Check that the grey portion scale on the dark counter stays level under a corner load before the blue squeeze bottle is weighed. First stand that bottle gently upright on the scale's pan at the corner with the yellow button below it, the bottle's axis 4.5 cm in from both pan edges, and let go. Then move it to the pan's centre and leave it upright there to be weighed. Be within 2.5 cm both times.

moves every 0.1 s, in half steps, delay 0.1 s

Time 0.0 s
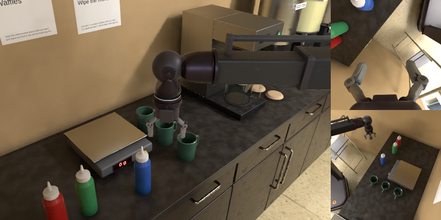C532 R499617406500600500600500495070e523568408

hold
R500500504503496503500
R501500509506488507500
R502498518513476511500
R502496527521464517500
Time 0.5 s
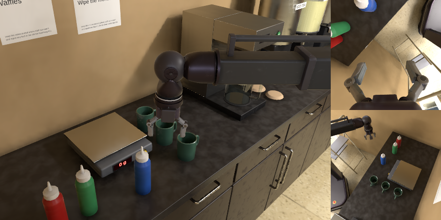C532 R499617408495600505600504505070e526568407

R504492534528456522500
R503486536529452524500
R503482536527452524500
R503478536529452524500
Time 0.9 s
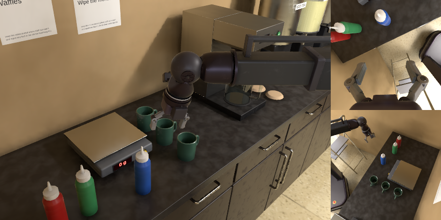C532 R499614416474595519590516541070e536568408

R504476534529452524500
R504472534529452524500
R504470534529452524500
R504466534529452524500
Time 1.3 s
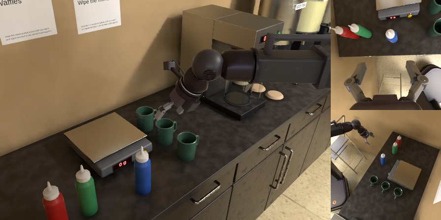C532 R500609423450583524566518573070e549568412

R502464533529452524500
R502464533527452524500
R502464533527454524500
R503464531525456523500
